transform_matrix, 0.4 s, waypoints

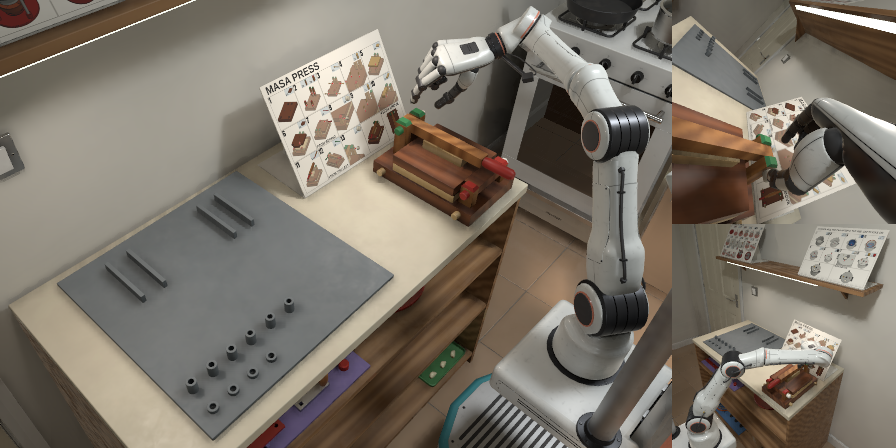R 690 -141 190, 40 25 -88, 37 84 40, 36, tips 21 26 177, 21 105 178, 9 62 105, -14 57 94, -30 55 85. Base. Camera -102 957 1070, 51 -49 -71, -69 -72 1
matrix: -0.842 0.368 0.395 0.690 0.485 0.838 0.252 -0.141 -0.238 0.403 -0.883 0.190; gripper: 0.036; thumb: 0.021 0.026 0.177; index: 0.021 0.105 0.178; middle: 0.009 0.062 0.105; ring: -0.014 0.057 0.094; little: -0.030 0.055 0.085
base: 0.000 0.000 0.000

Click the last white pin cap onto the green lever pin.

matrix: -0.719 0.535 0.444 0.687 0.682 0.665 0.304 -0.154 -0.133 0.521 -0.843 0.186; gripper: 0.020; thumb: 0.022 0.038 0.175; index: 0.022 0.089 0.176; middle: 0.009 0.062 0.104; ring: -0.014 0.056 0.093; little: -0.030 0.055 0.084
